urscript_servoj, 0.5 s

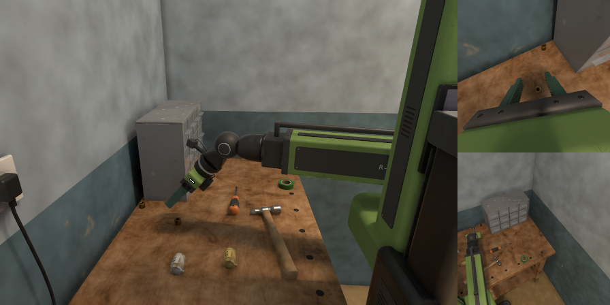R joints -77 31 0 -48 0, 211 705 974, 15 65 -74, 97 -23 0, 55. Torso joints 664. Camera -568 486 1418, 94 6 -35, 7 -100 0
servoj([-1.3459, 0.031, -0.0003, -0.8359, 0.0029])
rq_move(127)
set_torso([0.664])

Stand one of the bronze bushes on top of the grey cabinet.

servoj([-1.3445, 0.027, 0.0009, -0.8189, 0.0012])
set_torso([0.632])
